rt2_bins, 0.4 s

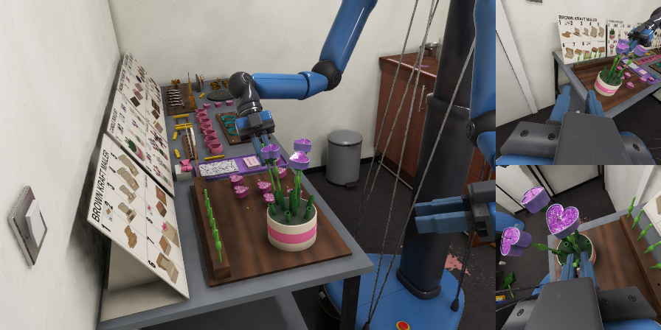R 569 50 212, 1 73 -68, 97 -18 -17, 11. L 451 450 257, 70 -63 -34, -67 -74 0, 30. Base. Camera 899 829 660, -30 -83 -48, -93 37 -6

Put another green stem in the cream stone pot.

0 127 129 119 128 128 128 232 128 128 128 128 128 128 174 128 128 128
